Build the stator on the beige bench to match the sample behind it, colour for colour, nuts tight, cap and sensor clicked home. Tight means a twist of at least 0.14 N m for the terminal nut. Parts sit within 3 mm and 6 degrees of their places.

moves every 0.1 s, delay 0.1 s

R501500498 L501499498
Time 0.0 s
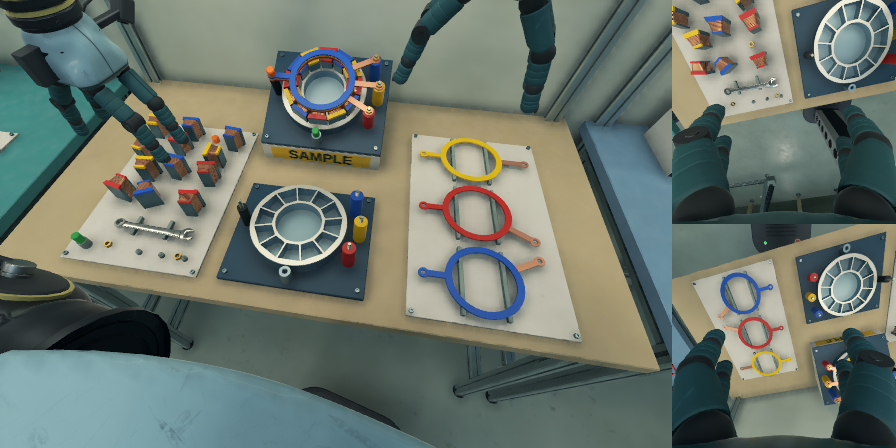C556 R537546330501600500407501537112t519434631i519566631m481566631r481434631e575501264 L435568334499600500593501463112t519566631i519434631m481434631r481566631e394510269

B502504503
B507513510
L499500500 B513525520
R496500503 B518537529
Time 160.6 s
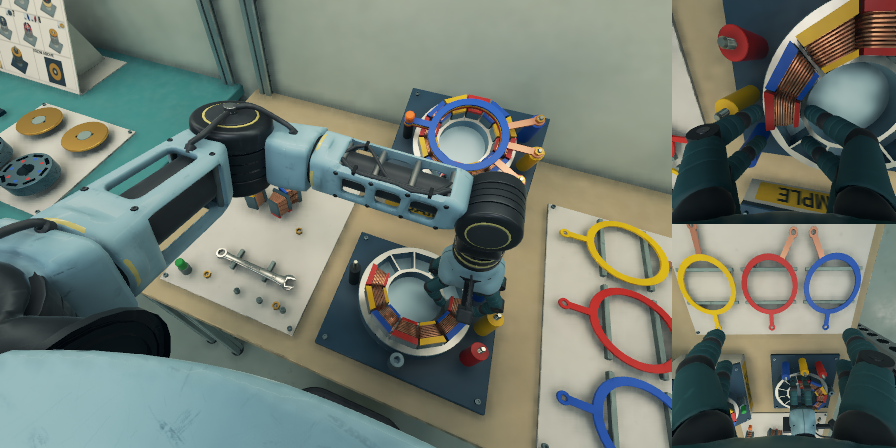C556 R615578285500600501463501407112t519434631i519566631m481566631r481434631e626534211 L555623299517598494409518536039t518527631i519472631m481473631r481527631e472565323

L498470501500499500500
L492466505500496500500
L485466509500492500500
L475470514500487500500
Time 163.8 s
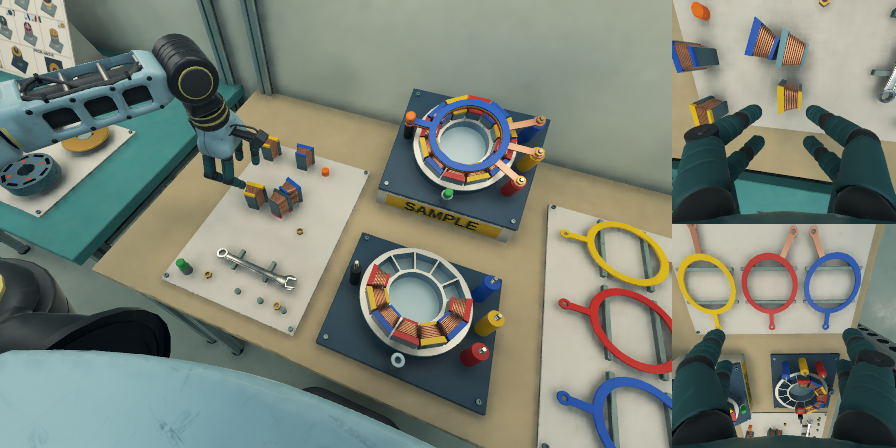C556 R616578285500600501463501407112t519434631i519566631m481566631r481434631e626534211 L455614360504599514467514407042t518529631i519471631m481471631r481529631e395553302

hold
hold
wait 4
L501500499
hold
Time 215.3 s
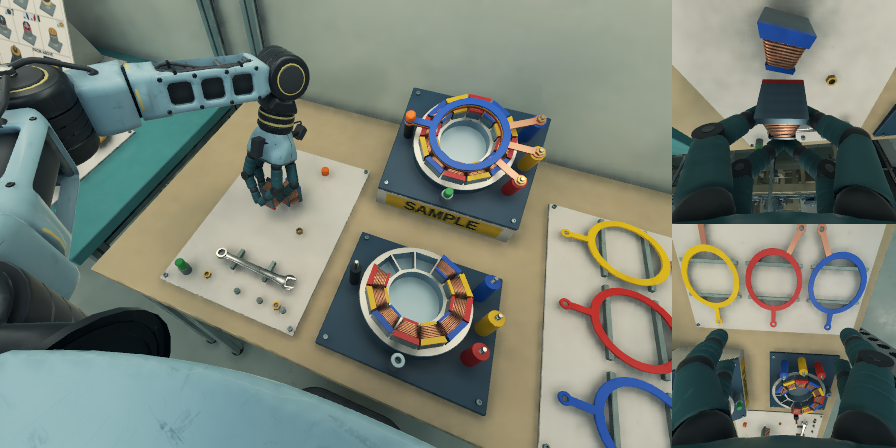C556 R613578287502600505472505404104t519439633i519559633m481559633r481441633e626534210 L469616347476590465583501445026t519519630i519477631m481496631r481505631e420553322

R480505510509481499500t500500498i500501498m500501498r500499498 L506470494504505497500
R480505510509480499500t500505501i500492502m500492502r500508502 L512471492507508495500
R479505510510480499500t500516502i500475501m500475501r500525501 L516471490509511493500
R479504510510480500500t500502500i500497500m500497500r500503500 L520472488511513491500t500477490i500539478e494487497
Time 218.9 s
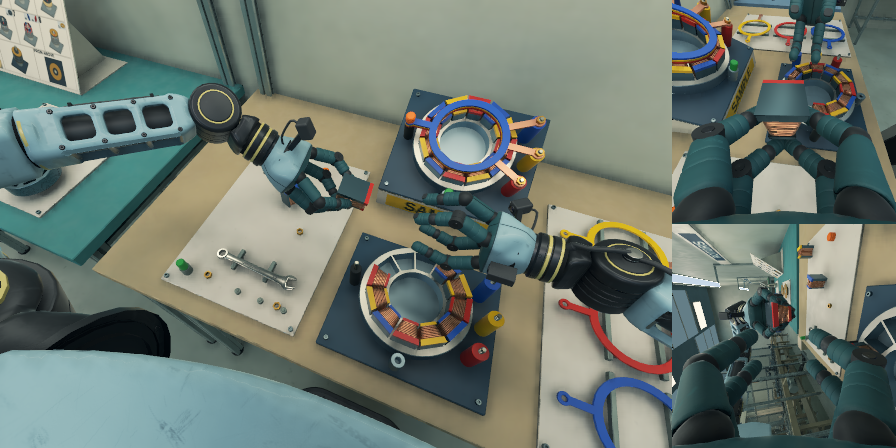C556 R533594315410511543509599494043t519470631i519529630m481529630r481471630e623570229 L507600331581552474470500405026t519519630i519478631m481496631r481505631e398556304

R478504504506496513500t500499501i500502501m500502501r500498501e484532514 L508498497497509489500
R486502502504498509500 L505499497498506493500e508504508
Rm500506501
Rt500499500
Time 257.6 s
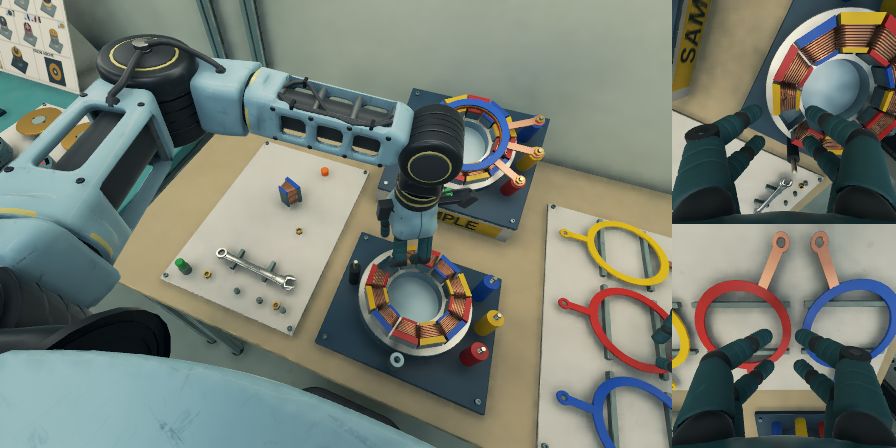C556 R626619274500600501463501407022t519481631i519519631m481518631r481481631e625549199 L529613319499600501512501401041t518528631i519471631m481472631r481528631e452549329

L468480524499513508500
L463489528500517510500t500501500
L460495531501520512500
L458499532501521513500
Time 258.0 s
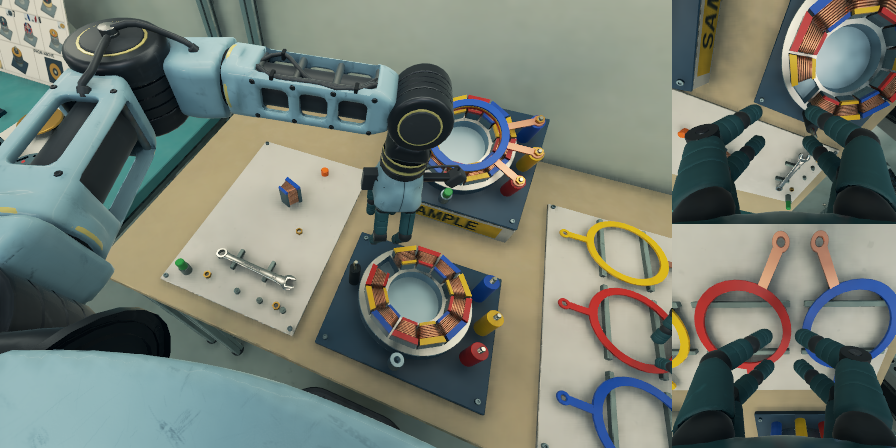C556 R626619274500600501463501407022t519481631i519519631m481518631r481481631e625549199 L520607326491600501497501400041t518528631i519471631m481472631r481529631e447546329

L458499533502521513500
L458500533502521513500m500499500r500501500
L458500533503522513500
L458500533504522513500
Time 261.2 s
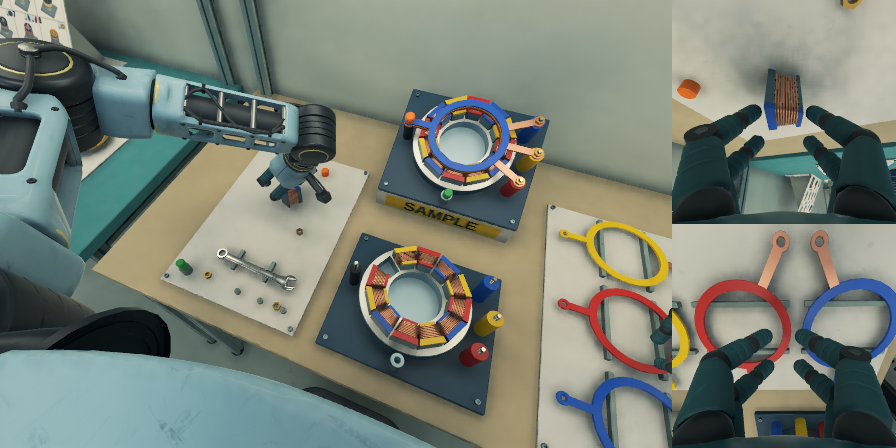C556 R626619274500600501463501407022t519481631i519519631m481518631r481481631e626549199 L475626363465586536429501430043t518529631i519470631m481471631r481529631e426549325

hold
Lt500495500i500505500m500505500r500494500
hold
Li500505500m500505500
Lt500495500i500505500m500505500r500494500
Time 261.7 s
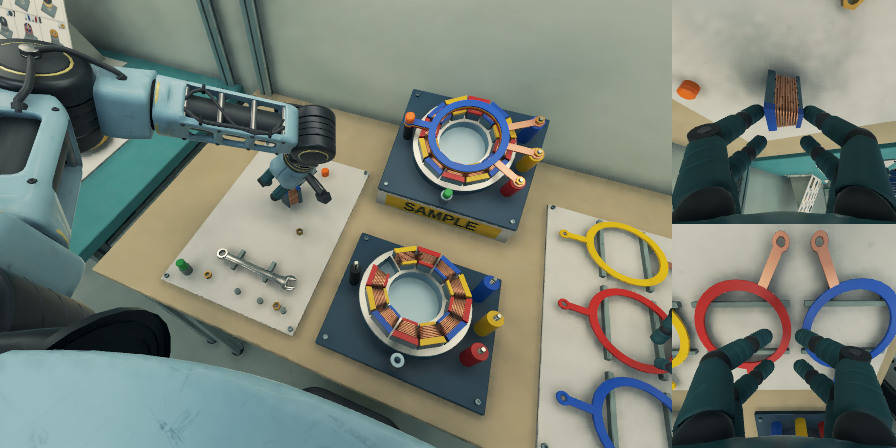C556 R626619274500600501463501407022t519481631i519519631m481518631r481481631e626549199 L475626363465586536429501430034t518524631i519474631m481475631r481524631e426550325

Lt500495500i500505500m500505500r500494500
Lt501500500i500505500m500505500r500494500
L500500500i500501500m500505500r500494500
Lm500505500r500494500
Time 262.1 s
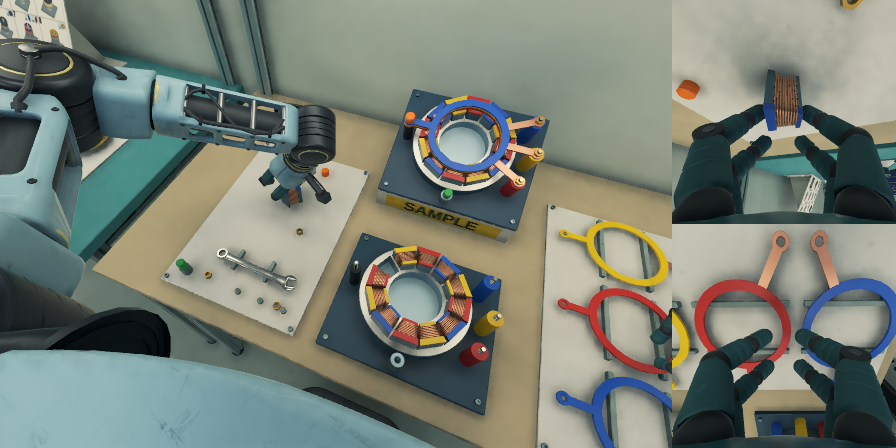C556 R626619274500600501463501407022t519481631i519519631m481518631r481481631e626549199 L475626363465586536429501430031t519524631i519477632m481480631r481518631e426550325

Lm500505500r500494500
Lm500505500r500494500
Lm500505500r500494500
Lm500505500r500494500
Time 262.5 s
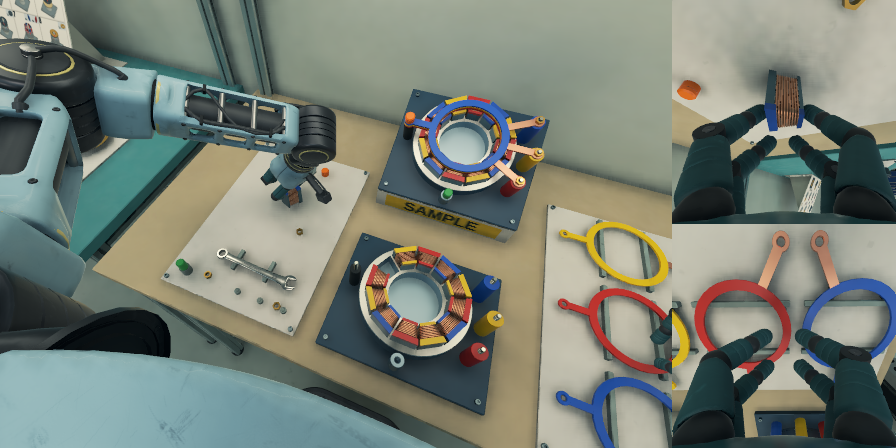C556 R626619274500600501463501407022t519481631i519519631m481518631r481481631e626549199 L475626363465586536429501430032t519525631i519477631m481485631r481512631e426550325

Lm500505500r500494500
Lm500505500r500494500
Lm500505500
Lm500505500
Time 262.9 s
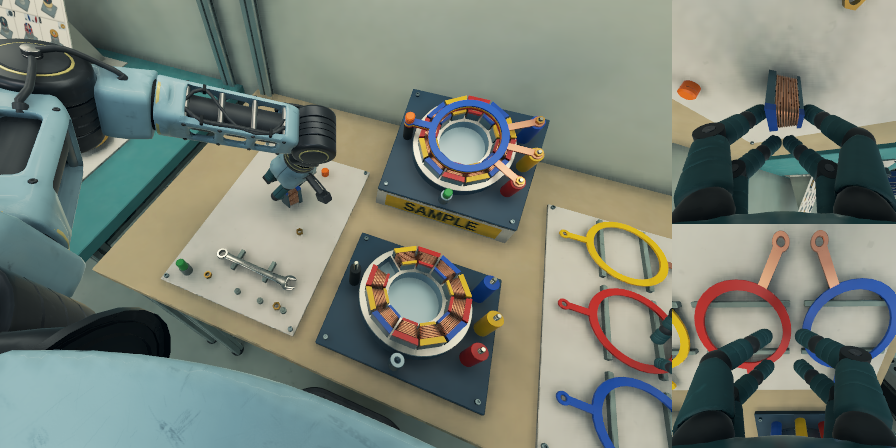C556 R626619274500600501463501407022t519481631i519519631m481518631r481481631e626549199 L475626363465586536429501430032t519525631i519477631m481490631r481506632e426550325

Li500501500m500503500
Lt500490497i500516495m500514493r500484492
Lt500480493i500530487m500527483r500471481
L499499499t500473488i500539478m500535473r500464471
L499497499m500534474
L499494499r500465472
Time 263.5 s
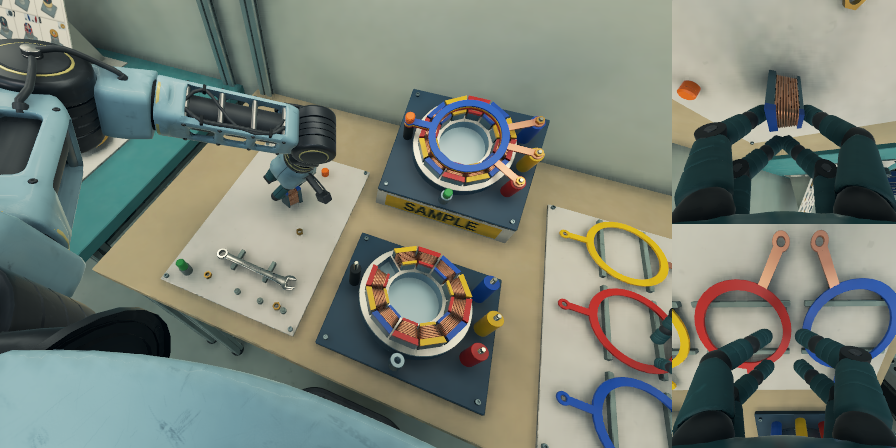C556 R626619274500600501463501407022t519481631i519519631m481518631r481481631e626549199 L475626363465586536429501430026t519522630i519479631m481494630r481503631e426550324

L499489499
L499485499
L500483499
L500483499
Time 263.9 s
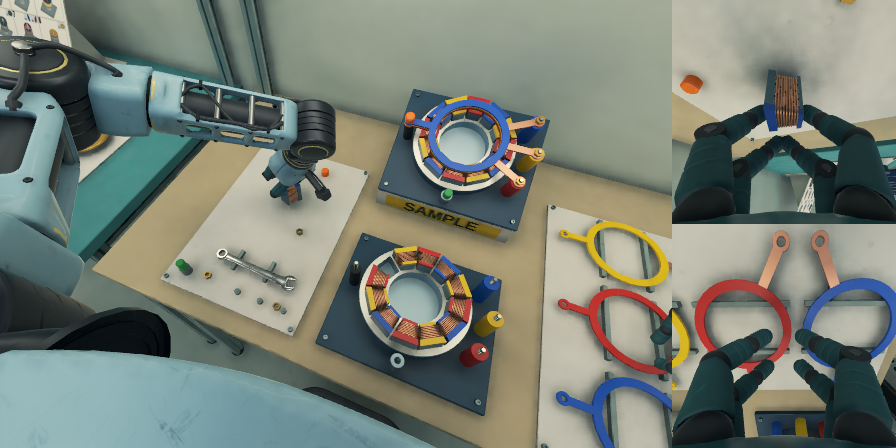C556 R626619274500600501463501407022t519481631i519519631m481518631r481481631e626549199 L475624363465586536429501430026t519522630i519479631m481494630r481503631e425549324

L500484499
L499487499
hold
L499495499
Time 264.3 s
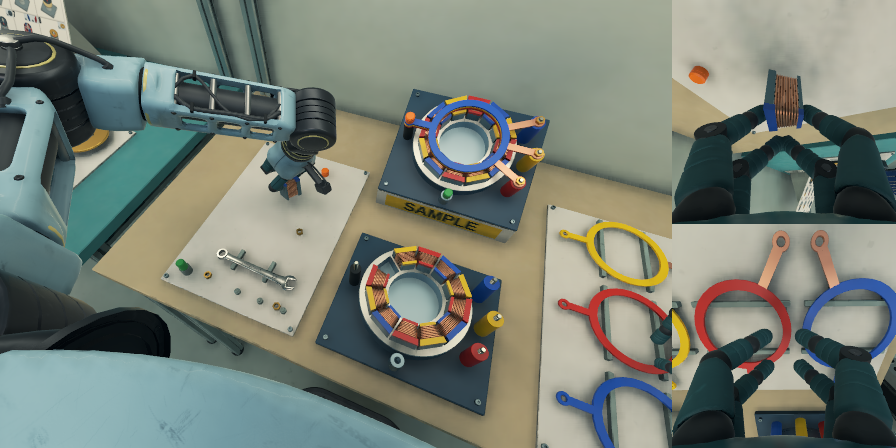C556 R626619274500600501463501407022t519481631i519519631m481518631r481481631e626549199 L475619363465586536429501430026t519522630i519479631m481494630r481503631e424547324

hold
hold
hold
L500493499
L500487499
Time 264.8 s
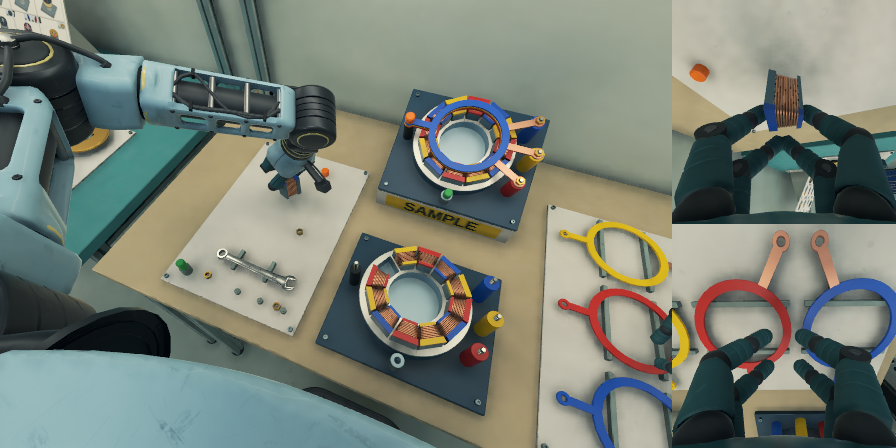C556 R626619274500600501463501407022t519481631i519519631m481518631r481481631e626549199 L475618363465586536429501430026t519522630i519479631m481494630r481503631e424547324

L501478497500499500500
L504471494500497500500
L509467489500494500500
L515467484500491500500
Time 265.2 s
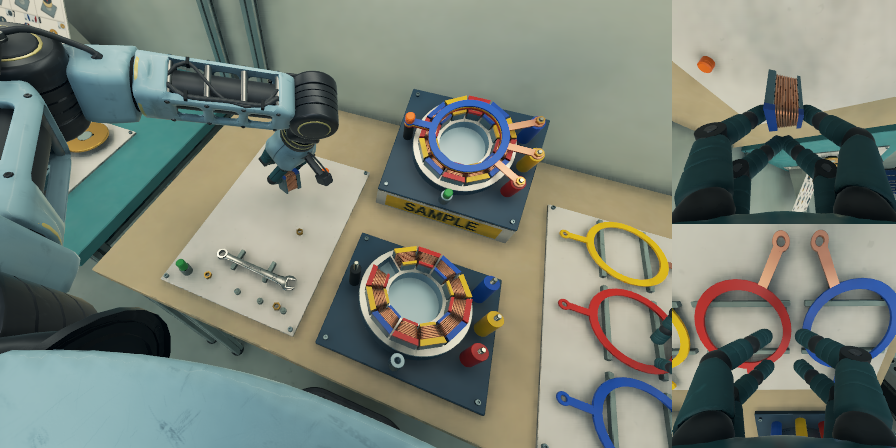C556 R626619274500600501463501407022t519481631i519519631m481518631r481481631e626549199 L476611362464586535431501428026t519522630i519479631m481494630r481503631e424544324

L521476479500486500500e525490508
Re501501503 L525486475500481500500e532494509
L526494473500477500500e537497510
L527497472500476500500e537497508
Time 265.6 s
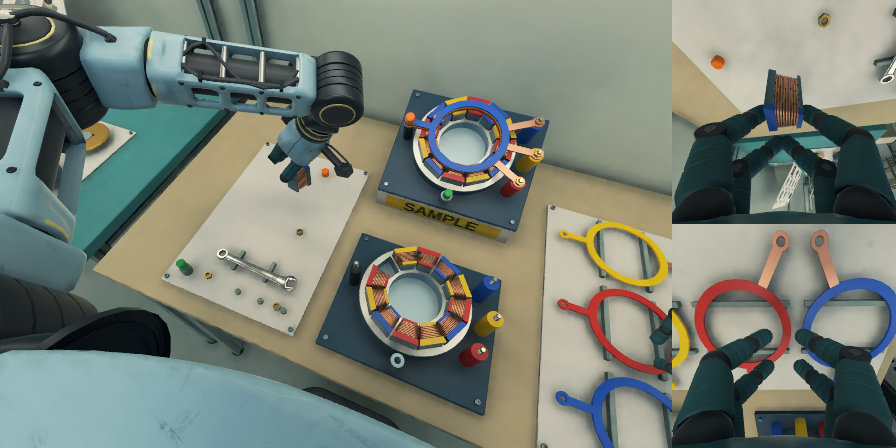C556 R626619274500600501463501407022t519481631i519519631m481518631r481481631e626549199 L482606356459586530442501419026t519522630i519479631m481494630r481503631e429542325

L527498472500476500500e538493506
L527500472500476500500e538490504
L527500471500476500500e538489503
L527500471500476500500e537488501
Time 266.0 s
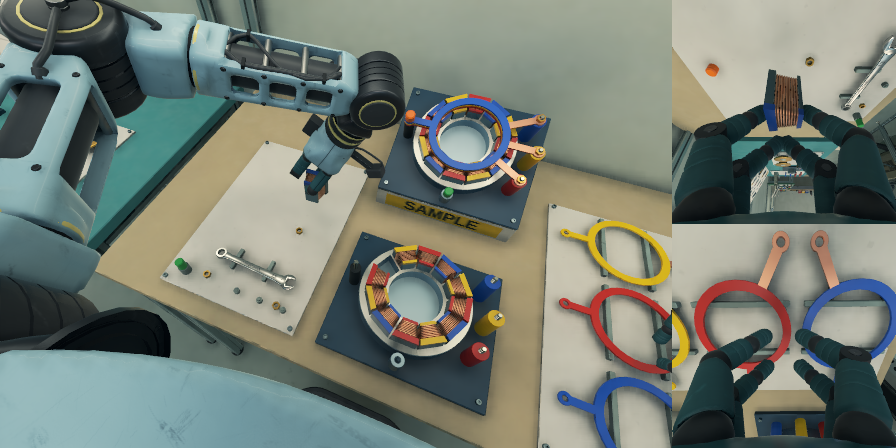C556 R626618274500600501463501407022t519481631i519519631m481518631r481481631e626549199 L492605346452586517468501405026t519522630i519479631m481494630r481503631e444539328

L526499471501476500500e536488499
L526499472501476500500e534488497
L526499473500475499500e532489496
L526499473500475499500e530494496
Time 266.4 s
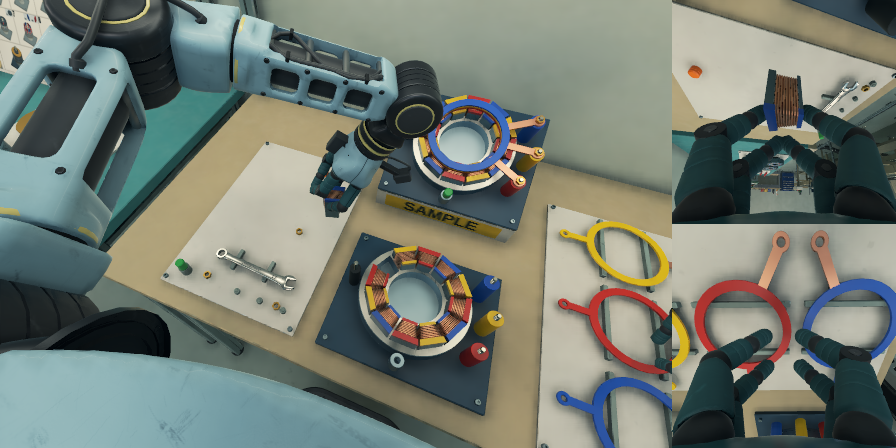C556 R626619274500600501463501407022t519481631i519519631m481518631r481481631e625549199 L499605339449586506490501401026t519522630i519479631m481494630r481503631e452537328

L525499473500475499500
L525499473500476499500
L525499473500476500500
L525499473500476500500
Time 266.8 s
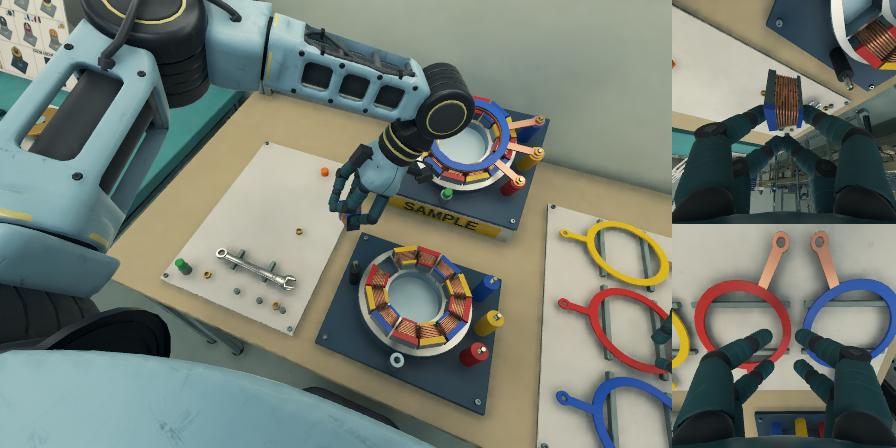C556 R626619274500600501463501407022t519481631i519519631m481518631r481481631e625549199 L508605329450586491520501402026t519522630i519479631m481494630r481503631e462536326

L524499472500476500500t499476490i501538477
L524499472500476500500
L524500472500477500500
L524501473500478500500
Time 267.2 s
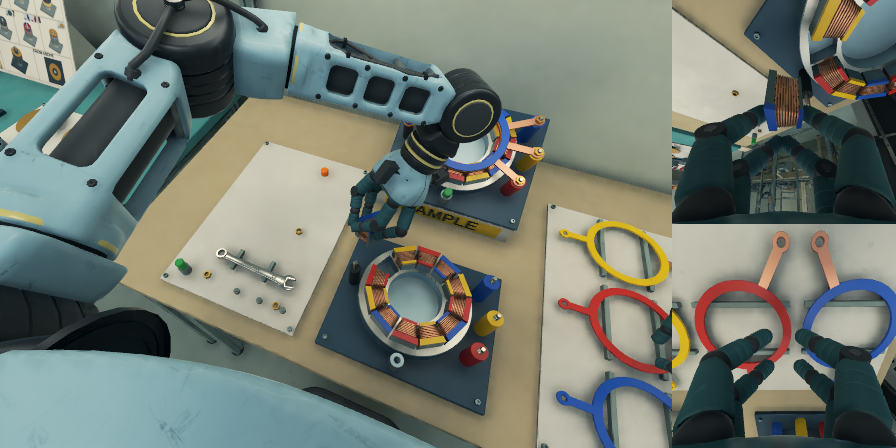C556 R626619274500600501463501407022t519481631i519519631m481518631r481481631e625549199 L516606320453586478544502410026t518522630i519479631m481494630r481503631e468538326

L521505476500482499500
L516509480500487499500e512505497
L510511487
L504510493
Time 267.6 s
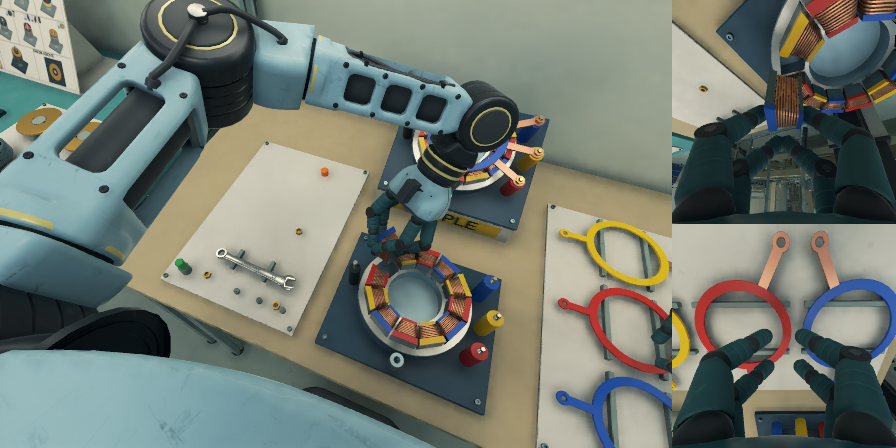C556 R626619274500600501463501407022t519481631i519519631m481518631r481481631e625549199 L522608314457586471558502418026t518522630i519479631m481494630r481503631e471540325

L501507496
hold
hold
hold
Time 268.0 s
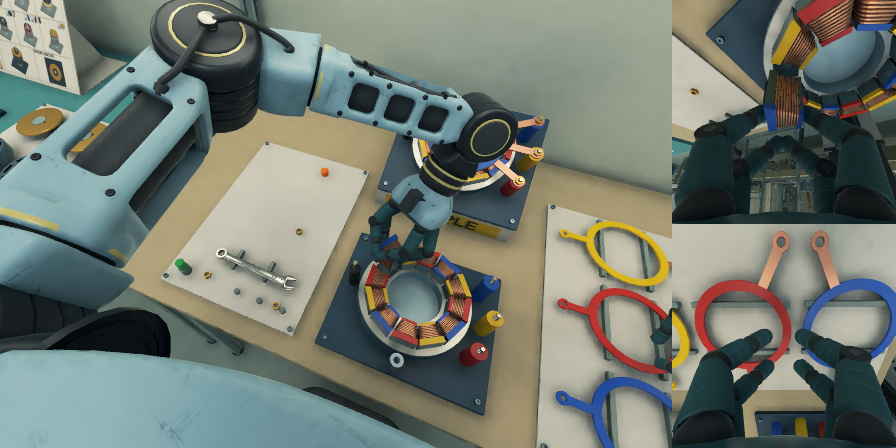C556 R626619274500600501463501407022t519481631i519519631m481518631r481481631e625549199 L523610313458586471559501419026t518522630i519479631m481494630r481503631e472541325

hold
L499499500502500500500
L499500500502499499500
L500502500503499499500
L500504500503499499500
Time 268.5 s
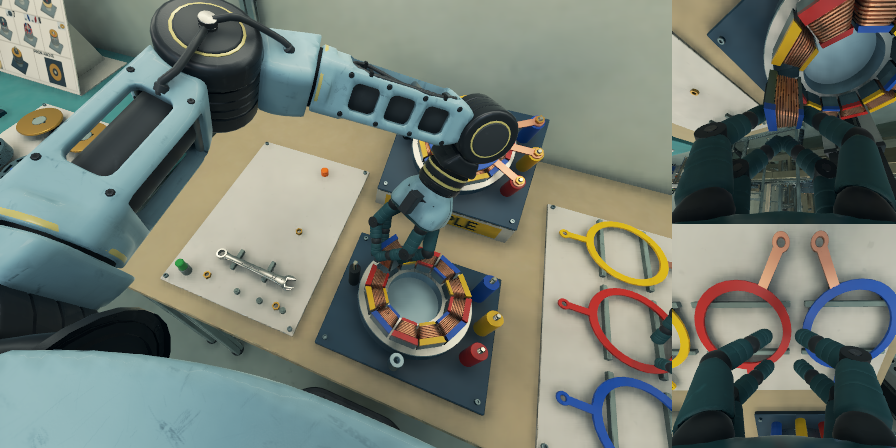C556 R626619274500600501463501407022t519481631i519519631m481518631r481481631e625549199 L523611313458586472559502420026t518522630i519479631m481494630r481503631e472541325

L500507499
L500509499
L500510499
L500510499
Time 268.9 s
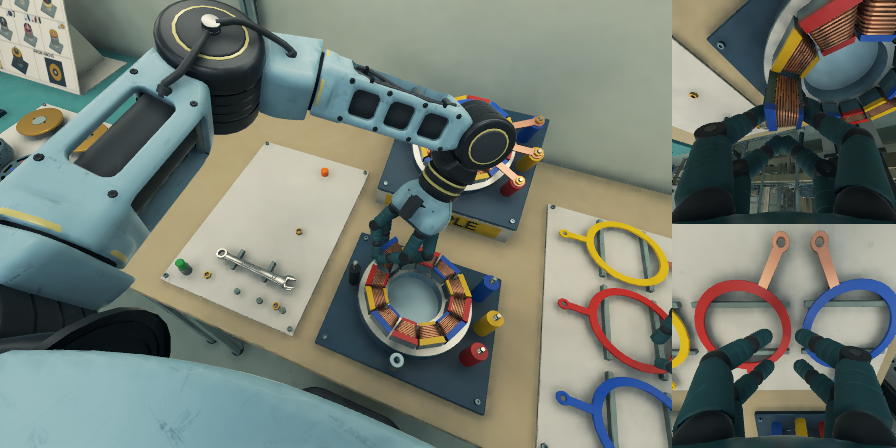C556 R626619274500600501463501407022t519481631i519519631m481518631r481481631e625549199 L523614313458587473560504420026t518522630i519479631m481494630r481503631e473542324

L499508499
L499506499
hold
hold
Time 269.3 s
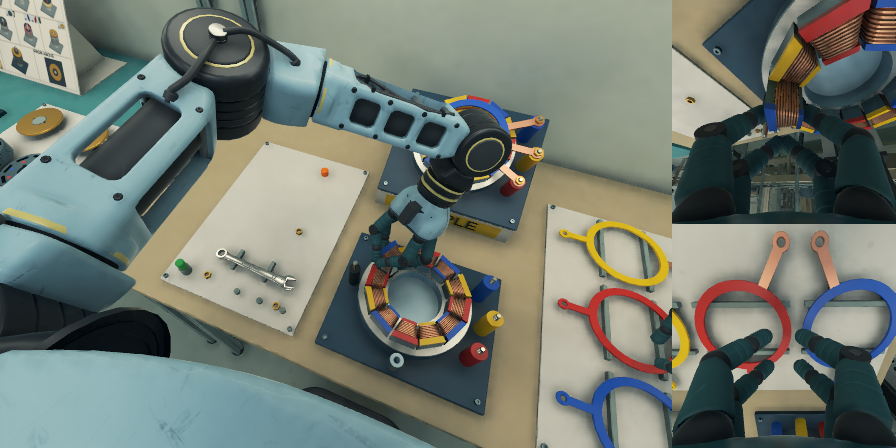C556 R626619274500600501463501407022t519481631i519519631m481518631r481481631e625549199 L524616313458587473560504420026t518522630i519479631m481494630r481503631e473544324

L499500499
hold
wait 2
L498500500500499500500
L497501499
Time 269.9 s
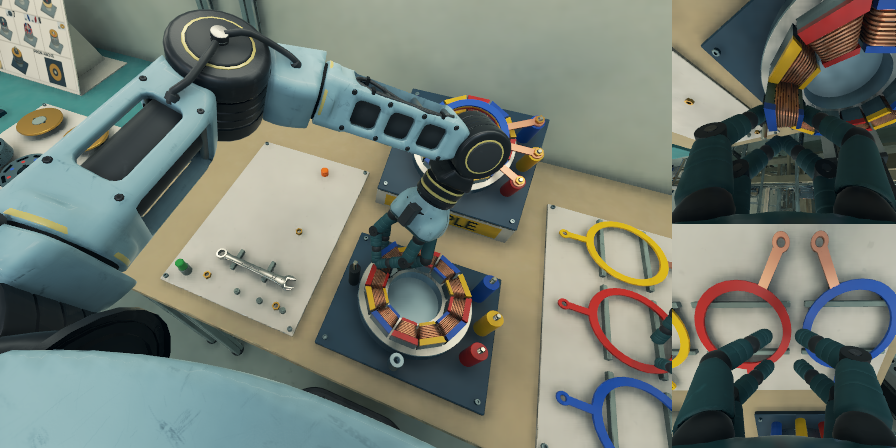C556 R626619274500600501463501407022t519481631i519519631m481518631r481481631e625549199 L524617313459587473560504420026t518522630i519479631m481494630r481503631e473544324

L497503499
L498504499500499500500
L499504499
L499504499
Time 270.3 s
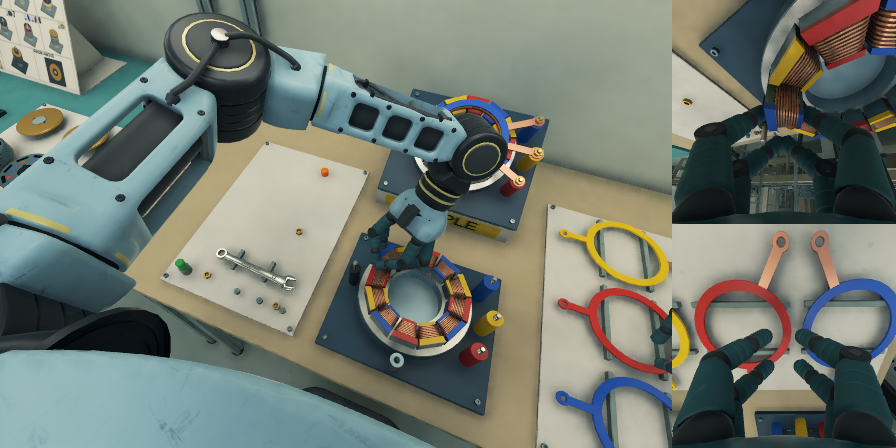C556 R626619274500600501463501407022t519481631i519519631m481518631r481481631e625549199 L523618313459587472561504421026t518522630i519479631m481494630r481503631e473545324

hold
Li499539477
hold
hold
L498500500
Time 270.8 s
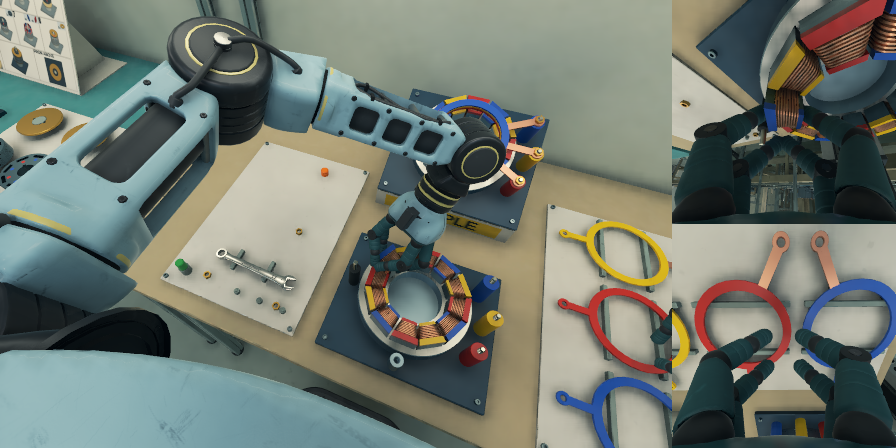C556 R626619274500600501463501407022t519481631i519519631m481518631r481481631e625549199 L523619312459587472561504421026t518522630i519479631m481494630r481503631e473545324

L499502500i499539477
L499504500i499539477
L499506500i499539477
L498507500499501500500i499539477
L498507500i498539477
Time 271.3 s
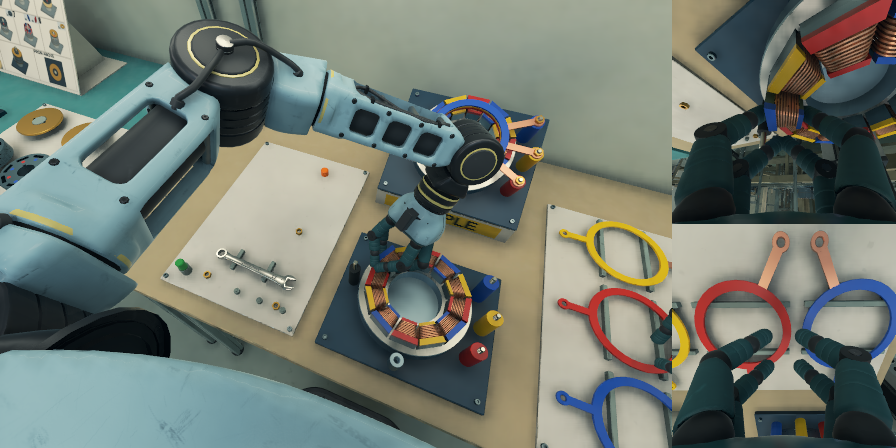C556 R626619274500600501463501407022t519481631i519519631m481518631r481481631e625549199 L523621313459587472561504421026t518522630i519479631m481494630r481503631e474547324

L498506500i498539477
L498504500500500499500i498539477
Li498539477
Li498539477
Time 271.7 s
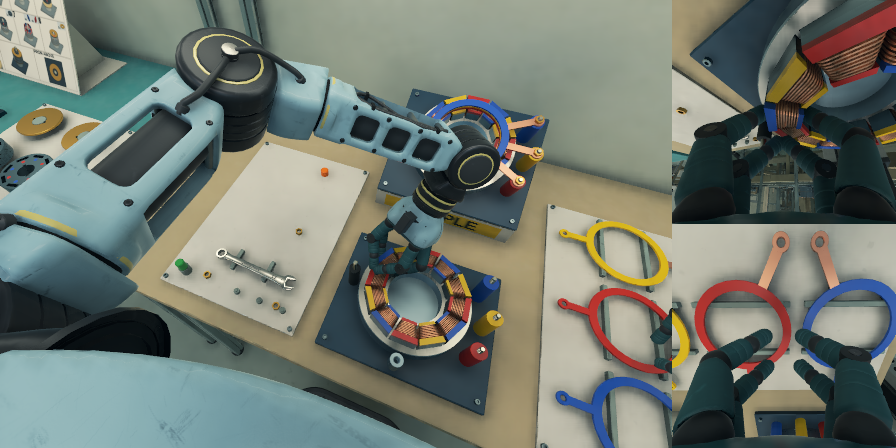C556 R626619274500600501463501407022t519481631i519519631m481518631r481481631e625549199 L523623313458586472560503420026t518522630i519479631m481494630r481503631e474548324

Li498539477
Li498539477
Li498539477
Li498539477
L498500499t500482494i498531485m500527483r500472481
Lt500494498i499511496m500510495r500490495
Lt500501500i500499500m500499500r500501500
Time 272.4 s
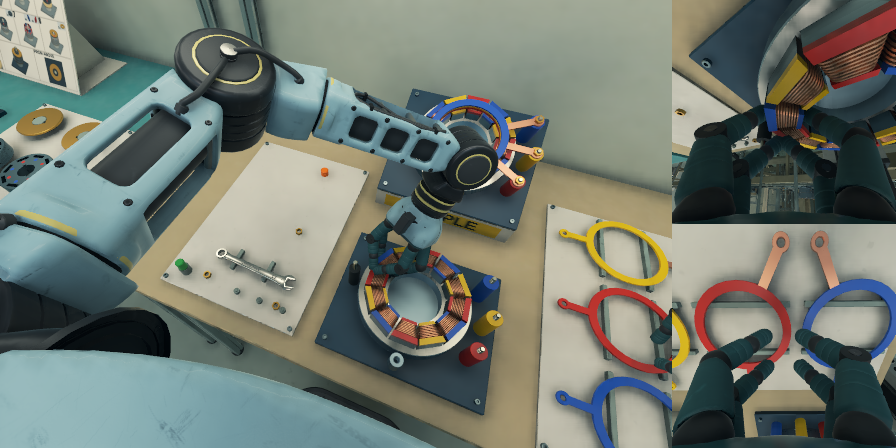C556 R626619274500600501463501407022t519481631i519519631m481518631r481481631e625549199 L523623313459587472561503420027t518522630i519479631m481494631r481503631e473548325

Lt500503500i500497500m500497500r500503500
L499500499t500504500i500495500m500496500r500506500
Lt500511501i500490500m500482500r500524500
Li500493500r500529499
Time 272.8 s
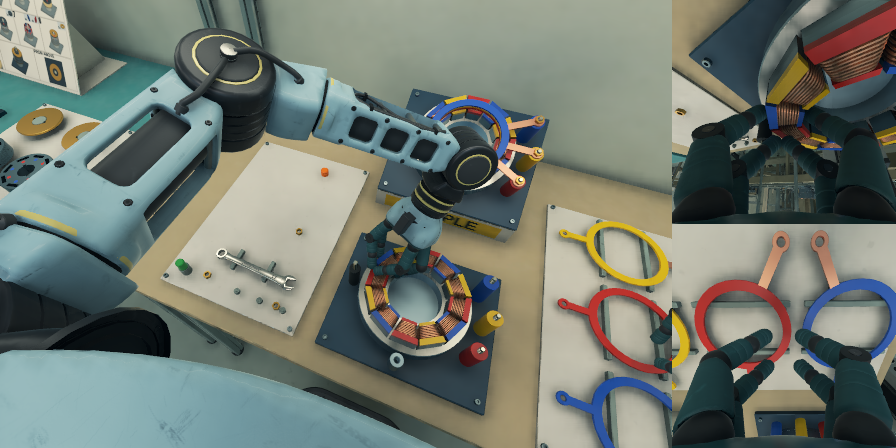C556 R626619274500600501463501407022t519481631i519519631m481518631r481481631e625549199 L523623313459587472561503420035t518526630i519476631m481489631r481506631e474548325

Lt500504500i500498500m500485500r500530498
Lt500496500r500523498
Lt500494500r500510499
Lr500496501
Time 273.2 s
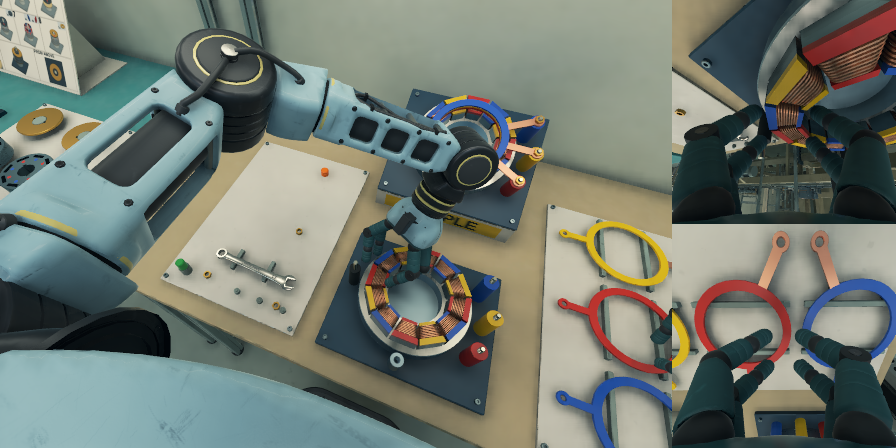C556 R626619274500600501463501407022t519481631i519519631m481518631r481481631e625549199 L523623313459587472561503420044t518531631i519471631m481473631r481537629e474548324

Lr500491502
Lr500491502
hold
hold
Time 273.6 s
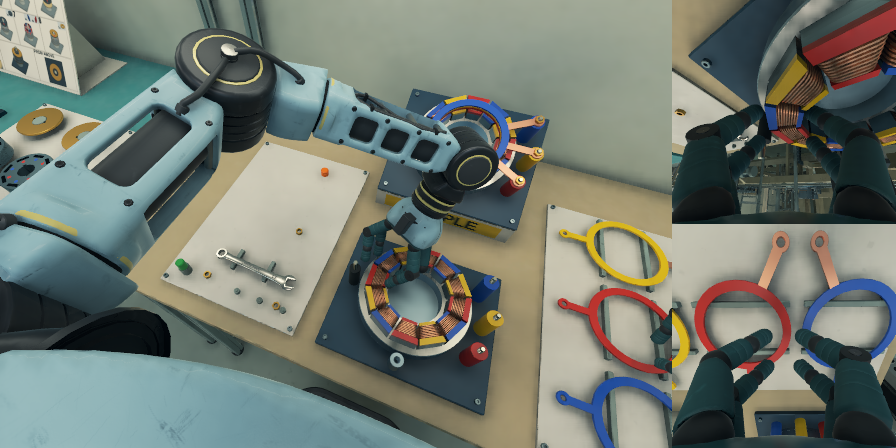C556 R626619274500600501463501407022t519481631i519519631m481518631r481481631e625549199 L523623313459587472561503420040t518528631i519472631m481472631r481531631e474548325

hold
L498498499
L498495499
L499491499
L499489499
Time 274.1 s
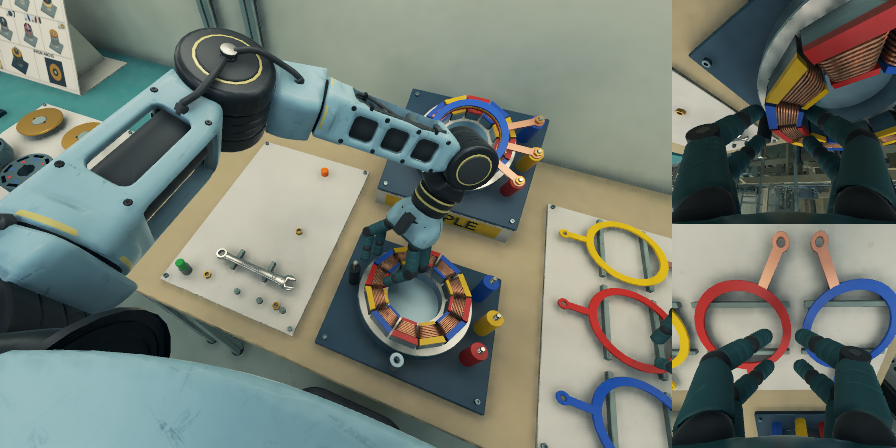C556 R626619274500600501463501407022t519481631i519519631m481518631r481481631e625549199 L523622313459587472561503420040t518528631i519472631m481472631r481529631e473547325

L499487499
L499486500
L499482500
L498479499e500488500
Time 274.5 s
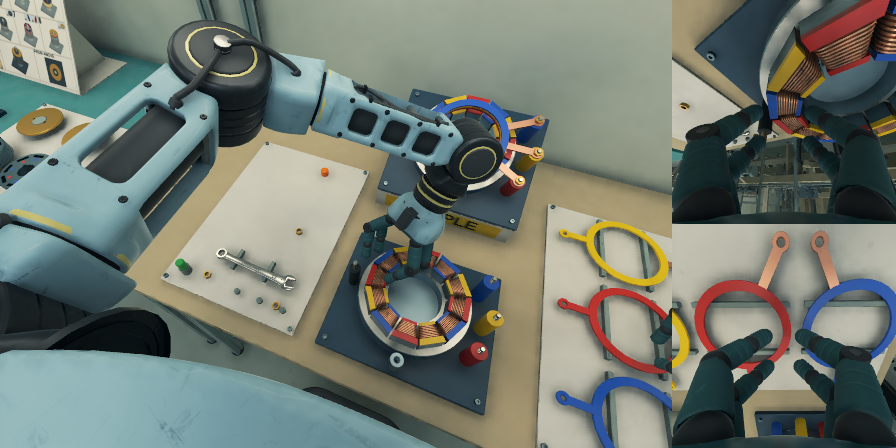C556 R626619274500600501463501407022t519481631i519519631m481518631r481481631e625549199 L523619313459587472561503420040t518528631i519472631m481472631r481529631e473545325

Re501500502 L498480499e500488499
L498483499
hold
hold
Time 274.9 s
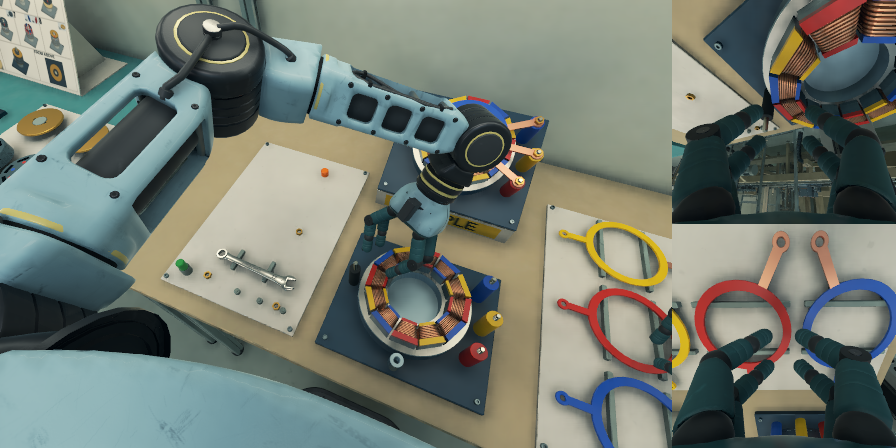C556 R626619274500600501463501407022t519481631i519519631m481518631r481481631e625549199 L523613313459587472560503420040t518528631i519472631m481472631r481529631e472542325

hold
hold
hold
R499500500 L499496499502503498500t500503500i500498500m500497500r500502500
R499501500 L499493499504505495500t500506500i500494500m500494500r500505500
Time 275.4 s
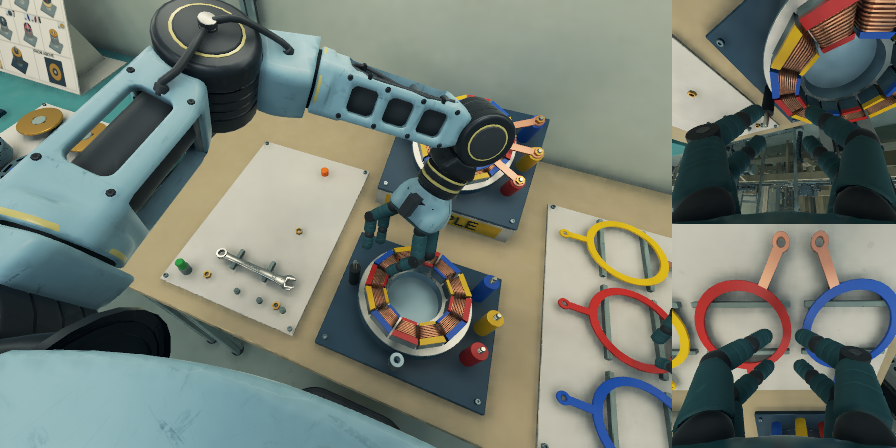C556 R626619274500600501463501407022t519481631i519519631m481518631r481481631e625549199 L523612313459587472561503420040t518528631i519472631m481472631r481529631e472541325

R499503500 L498489500506509491500t500507500i500493500m500493500r500506500
R498503499 L498487501508511488500
R498504499 L498486501508513486500t500506500i500493500m500493500r500507500
R498504499 L498486502509514484500t500505500r500506500
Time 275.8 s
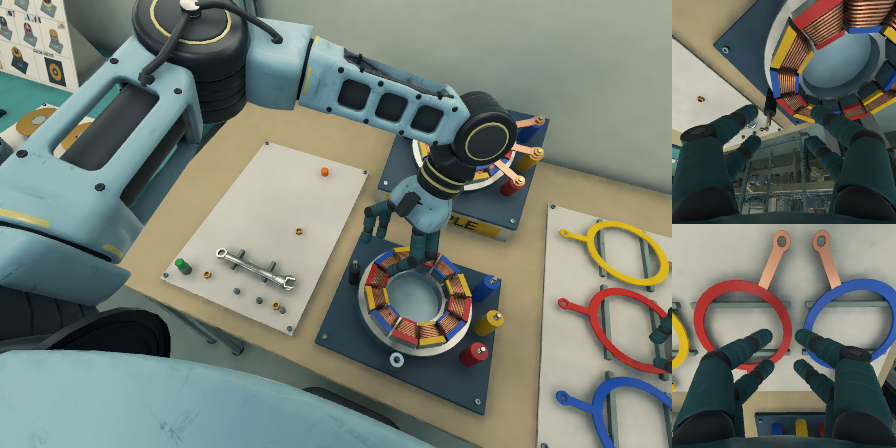C556 R626620274500600501463501407022t519481631i519519631m481518631r481481631e625549200 L523609313465592481553503415053t518535631i519466631m481466631r481534631e467537326

R498504500 L498490501508515484500t500505500i500494500m500494500r500506500
R498503500 L497493501508515484500t500505500i500495500m500495500r500506500
R499503499 L497496501507515483500t500504500i500495500m500495500
R499504498 L497497501506515483500t500505500i500495500m500495500r500506500
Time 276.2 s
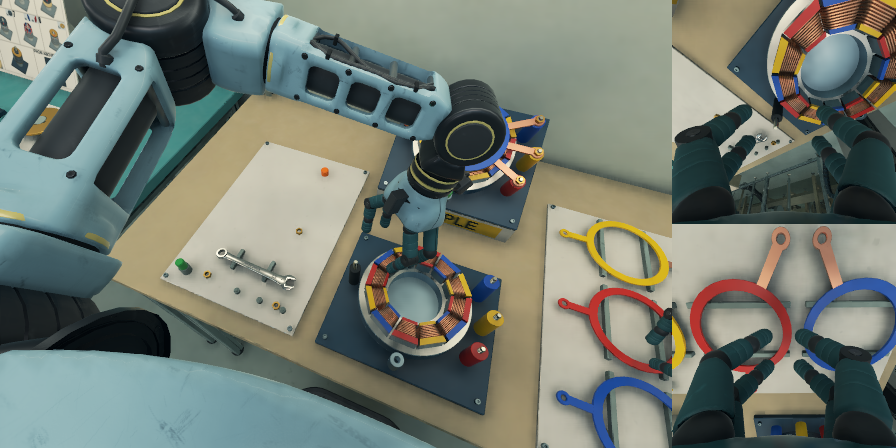C556 R626621275500600501463501407022t519481631i519519631m481518631r481481631e626549200 L523606314480598494540503408065t518541631i519460631m481460631r481540631e459534327

R499504498 L497497500505515483500i500496500m500496500
R498504498 L497497501504514483500t500505500i500495500m500495500r500505500e469498501
R498504499 L498497501504514482500
R499504499 L498498501503514482500t500504500i500495500m500495500r500505500
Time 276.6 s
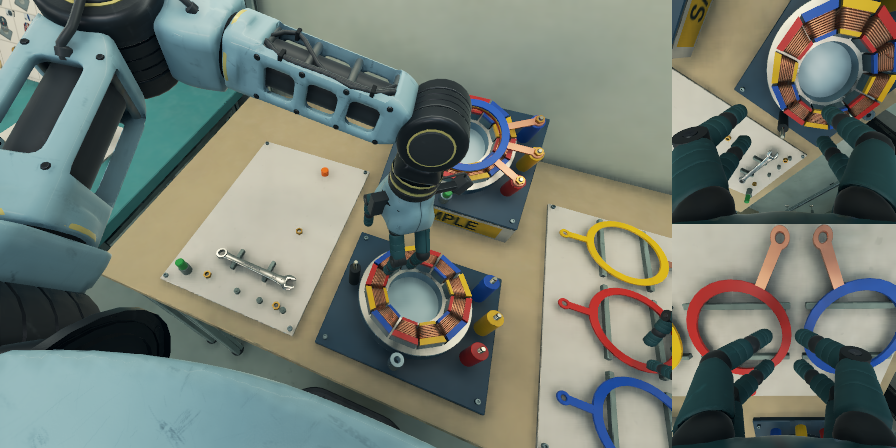C556 R626623274500600501463501407022t519481631i519519631m481518631r481481631e626549200 L524605315498600502525503403075t518546631i519455631m481455631r481546631e450533327

R499504500 L497498501503515482500
R499504500 L497499501502515482500t500504500i500495500m500495500r500505500
R498503500 L497499502501515482500
R498503500 L497499502501514482500t500505500i500495500m500495500r500505500
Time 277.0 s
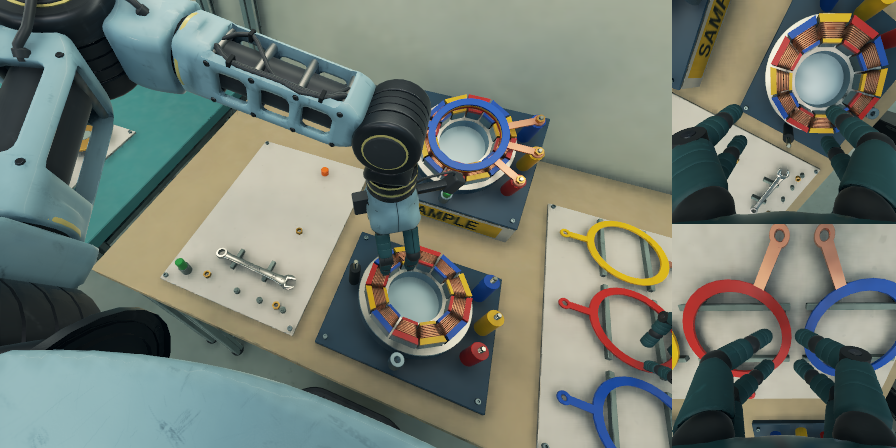C556 R626624274500600501463501407022t519481631i519519631m481518631r481481631e626549200 L524605316518598504510502400084t518550631i519450631m481450631r481550632e438535327

R498503499 L497498502500514482500
R498504499 L497498503499514481500t500505500i500495500m500495500r500505500
R498505499 L497498503498515481500
R498505499 L497499503497515482500t500504500i500495500m500495500r500504500
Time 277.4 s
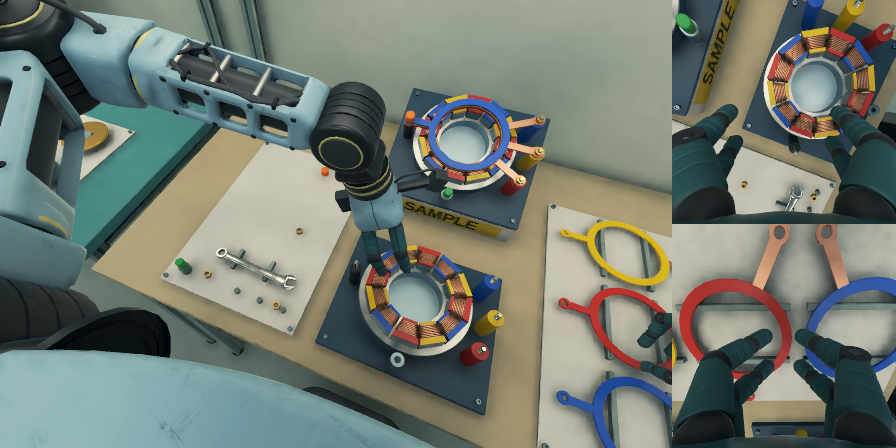C556 R626625274500600501462501407022t519481631i519519631m481518631r481481631e626549201 L524604316537593499494501400094t518555631i519445631m481445632r481555632e427540325

R499505500 L497499503497515482500
R499505500t500501499m500499499r500501499 L497499503497515482500t500504500i500496500m500496500r500504500
R499504500t500501500i500499501m500499500r500501500 L497499503496515482500
R499504500i500499500m500499500 L497500503495514482500t500504500i500496500m500496500r500505500
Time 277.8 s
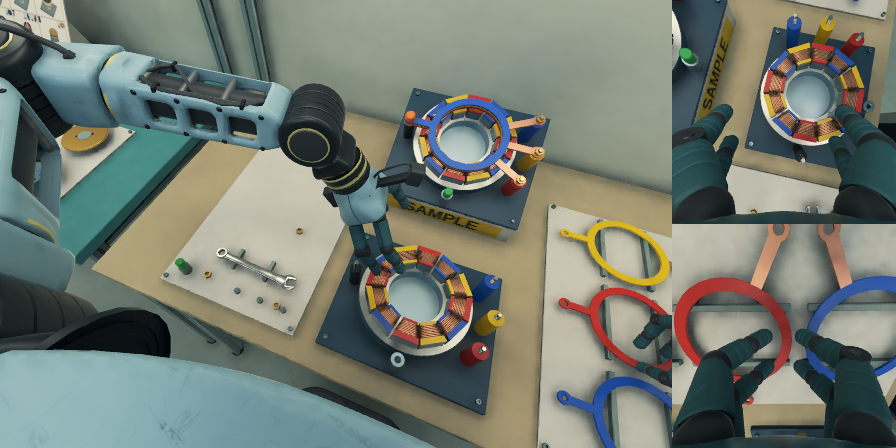C556 R625627274500600501463501407021t519482631i519519631m481518631r481482631e626549201 L525604317553584489478501402103t518560631i519441631m481441631r481559632e418546321

R499504499m500501500 L498500503494514482500e484516491
R499504499m500501500e501501503 L498499503494514482500t500504500i500496500m500496500r500504500
R499504499 L498499504493515483500i500497500
R499504499 L498499504493514483500t500503500i500497500m500497500r500503500
